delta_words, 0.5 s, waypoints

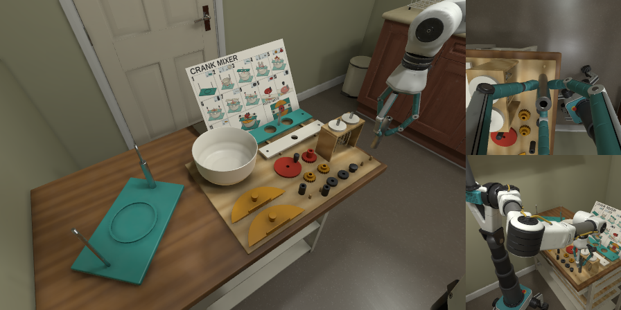R 420 478 571, -1 100 1, 8 1 -100, 14, tips 0 -14 199, 11 7 199, -11 7 198. Base. Camera 616, -3 70 72, 100 5 0

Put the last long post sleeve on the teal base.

R left 114 up 34 near 51 ccw 4 close 14t500510497i488492495m510493496 B500500500
